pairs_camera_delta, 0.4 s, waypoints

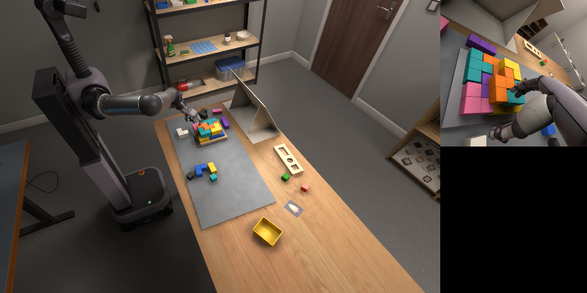R -153 -141 1292, 1 65 76, 94 25 -22, 66, tips 12 0 104, 20 79 106, 5 79 106, -8 34 55. Base. Camera 1820, -1 -65 -76

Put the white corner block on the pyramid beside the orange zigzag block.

position x=-37 y=+15 z=+10 rotation rx=+0.0 ry=+20.8 rz=+24.2 grip=+1 thumb thumb_x=+0 thumb_y=+0 thumb_z=+0 index index_x=+0 index_y=+0 index_z=+0 middle middle_x=+0 middle_y=+0 middle_z=+0 ring ring_x=+0 ring_y=+0 ring_z=+0 | base forward=+0 left=+0 turn_left=+0.0
